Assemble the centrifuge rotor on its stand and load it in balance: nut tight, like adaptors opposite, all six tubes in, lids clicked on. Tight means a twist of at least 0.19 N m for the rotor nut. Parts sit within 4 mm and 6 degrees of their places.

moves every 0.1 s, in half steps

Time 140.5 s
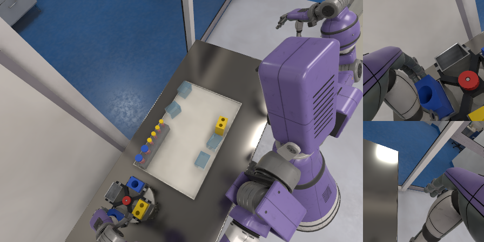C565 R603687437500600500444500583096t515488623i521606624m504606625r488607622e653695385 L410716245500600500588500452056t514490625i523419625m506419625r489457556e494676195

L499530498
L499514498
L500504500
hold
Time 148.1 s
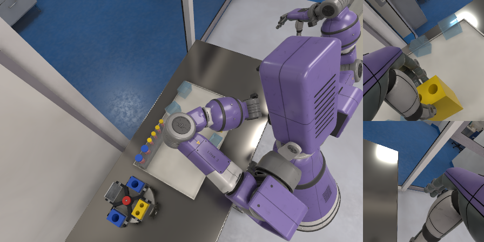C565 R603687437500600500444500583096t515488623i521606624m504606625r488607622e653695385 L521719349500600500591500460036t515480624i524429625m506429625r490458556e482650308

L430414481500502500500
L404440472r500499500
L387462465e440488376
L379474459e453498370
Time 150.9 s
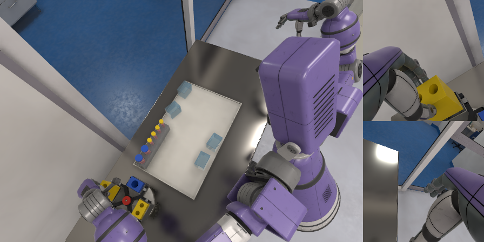C565 R603687437500600500444500583096t515488623i521606624m504606625r488607622e653695385 L403699270500600499588499453036t515480624i524429625m506429625r490457556e478665209

L499516504
L501524502
L502542499
L502558499
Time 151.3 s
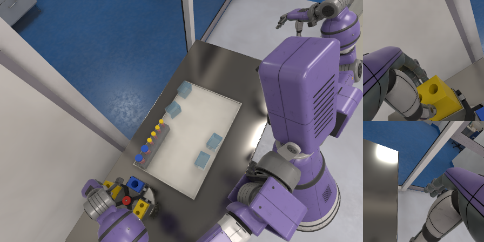C565 R603687437500600500444500583096t515488623i521606624m504606625r488607622e653695385 L403706270500600498588499453036t515480624i524429625m506429625r490457556e479666209

L500566500
L499564498
L500548500
L500528500
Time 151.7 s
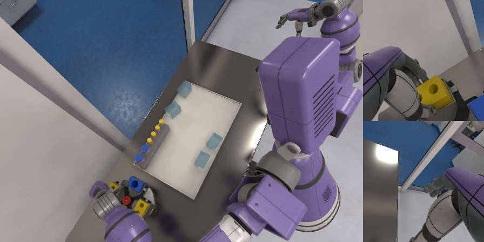C565 R603687437500600500444500583096t515488623i521606624m504606625r488607622e653695385 L403718270500600498588499453036t515480624i524429625m506429625r490457556e479668208

L500512500
hold
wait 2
Lt501485497i499507499m500507498
L502496499t499500500i500501500m500501500
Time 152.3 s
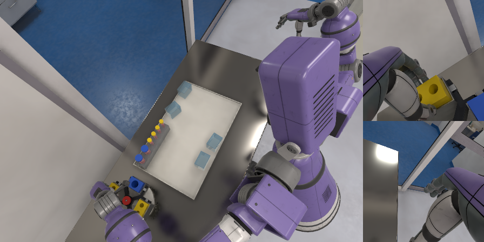C565 R603687437500600500444500583096t515488623i521606624m504606625r488607622e653695385 L403719270500600498588499453037t515481624i524429625m507429625r490457556e479668208

Lt500501500i500499500m500499500
L501492502t500501500i500498500m500498500
L504472507t500501500i500498500m500498500
L509450516500502500500t500502500i500497500m500498500
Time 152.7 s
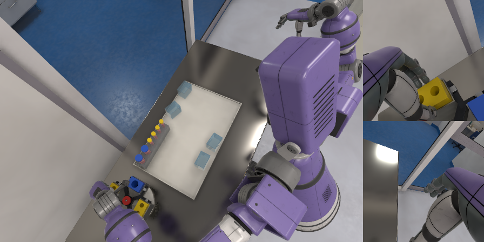C565 R603687437500600500444500583096t515488623i521606624m504606625r488607622e653695385 L403717271500600498588500453041t515483625i524426626m507426625r490457556e479668208

L526454538t500506500i500493500m500493500r500501504
L542476563500504500500t500505500r500501505
L556494590502506499500t500503500r500501505
L565506606501506498500r500501505
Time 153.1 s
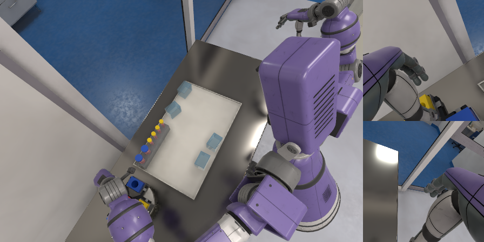C565 R603687437500600500444500583096t515488623i521606624m504606625r488607622e653695385 L411710283499600499587500450053t515488625i524420626m507420626r490458561e477666211

L569518613502508499500t500499500r500501505
L567526605502508499500e469490549
L554536584
L534538552
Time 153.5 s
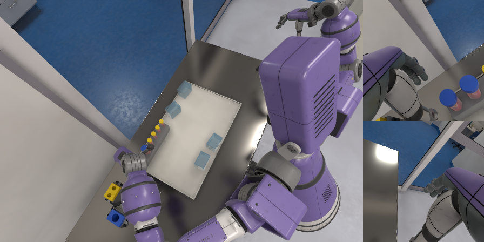C565 R603687437500600500444500583096t515488623i521606624m504606625r488607622e653695385 L425715305500600500584500446052t515487625i524420626m507419625r490459566e471665220

L518530524
hold
L500500500
L500500500500502500500
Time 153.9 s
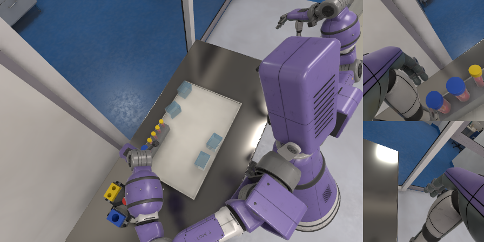C565 R603687437500600500444500583096t515488623i521606624m504606625r488607622e653695385 L427719308500600500584500446052t515487625i524420626m507419625r490459566e470665222

L500500500
hold
hold
hold
L498520499t500497500i500501500m500502500
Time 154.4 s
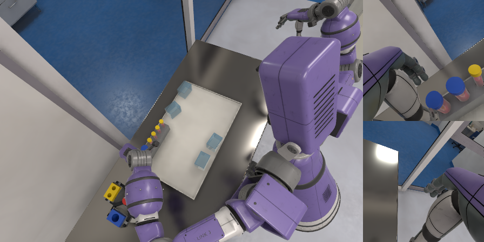C565 R603687437500600500444500583096t515488623i521606624m504606625r488607622e653695385 L427719308500600500584500446052t515487625i524420626m507419625r490459566e470666222

L493540498t500493499i500504499m500504499r500500499
L495544497t500498500i500502500m500502500r500501500
L498538499t500502500i500499500m500499500
L500524500t500503500i500498500r500500501
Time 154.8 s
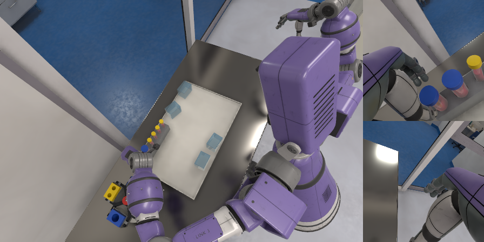C565 R603687437500600500444500583096t515488623i521606624m504606625r488607622e653695385 L426727307500600500584500446047t515484624i524421625m507422625r490460566e469668223

Li500499500
hold
hold
Lt500495500i500505500m500505500
hold
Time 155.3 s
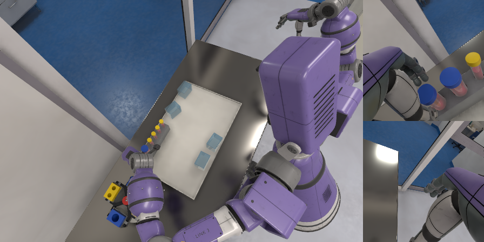C565 R603687437500600500444500583096t515488623i521606624m504606625r488607622e653695385 L426728308500600500584500446045t515483624i524423625m507423625r490460566e469668223

Lt500495500i500505500m500505500
Lt500496500i500505500m500505500
Lt500497500i500505500m500505500
Lt500497500i500505500m500505500
